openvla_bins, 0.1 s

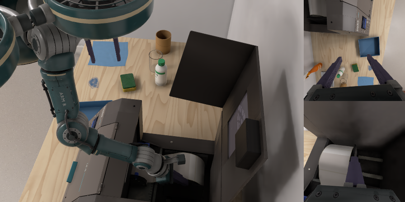R 109 272 1155, 58 47 67, -5 84 -54, 0. L -164 -152 1228, 9 72 69, -100 7 5, 80. Camera 1232, 0 -66 -75

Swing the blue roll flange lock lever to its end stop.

125 122 117 128 128 127 127 128 128 128 128 128 128 255
